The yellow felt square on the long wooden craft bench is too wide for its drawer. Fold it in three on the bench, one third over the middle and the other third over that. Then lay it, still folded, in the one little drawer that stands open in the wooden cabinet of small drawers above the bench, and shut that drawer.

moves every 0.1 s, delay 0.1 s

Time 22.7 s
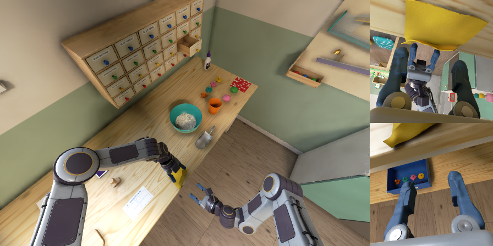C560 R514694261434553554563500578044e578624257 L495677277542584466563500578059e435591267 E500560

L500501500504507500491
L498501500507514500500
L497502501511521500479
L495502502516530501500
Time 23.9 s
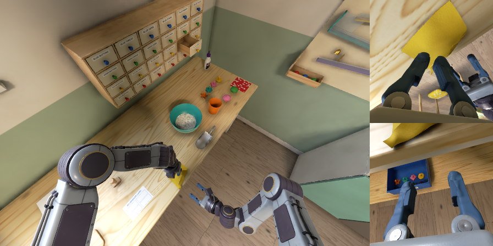C560 R514694261434553554563500578044e578624257 L491679278515598487597483483006e450578266 E500560

L496516502508513504500
L498520500505505504500
L498520500503502504500
L499517500501500502503
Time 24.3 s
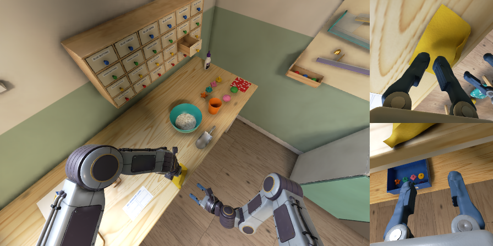C560 R514694261434553554563500578044e578624257 L490684279510599495592489461006e455578266 E500560

L500513500
L501508500
L502503499500500499512
L504501498
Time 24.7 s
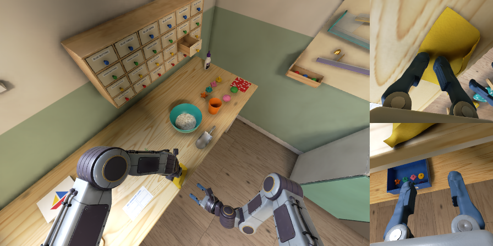C560 R514694261434553554563500578044e578624257 L490688279508600496592491461007e457582266 E500560

L506501497499500498519
L506501497498500497500
L506501496498500496514
L506501496498500496500
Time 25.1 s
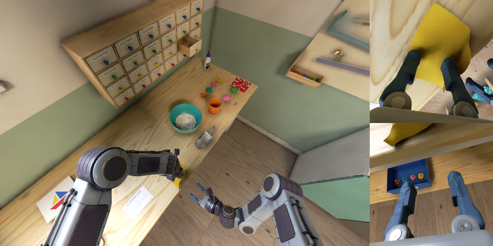C560 R514694261434553554563500578044e578624257 L492688279510599496591489461029e457582266 E500560

L507501496499500497516
L506502496500500499500
L506503496501500502513
L506504496501500504500
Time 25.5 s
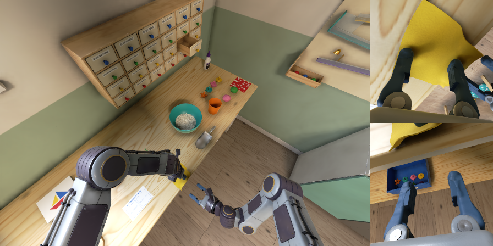C560 R514694261434553554563500578044e578624257 L494687278513599495591486461049e457582266 E500560

L506505496502499506513
L505505497502499506500
L505505497502500506509
L505505497502500505500
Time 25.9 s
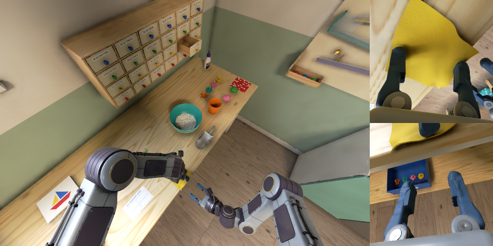C560 R514694261434553554563500577044e578624257 L496688277506600498592493461066e462582265 E500560

L504504497501500504500e507507499
L503504498501500502500
L503503498
L502502498500500500497
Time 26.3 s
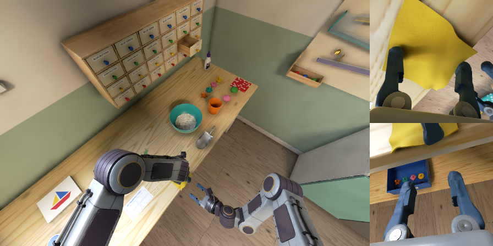C560 R514694261434553554563500578044e578624257 L497689276500600500592500461071e465584264 E500560

L502502498499500499496
L501502498499500499509
hold
hold
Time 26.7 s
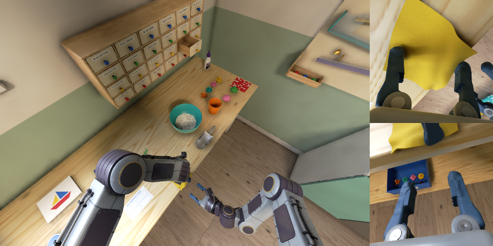C560 R514694261434553554563500578044e578624257 L498689276500600500592500461068e466584264 E500560

hold
L500502499
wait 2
L501496499499500498500
L501490498498500497500
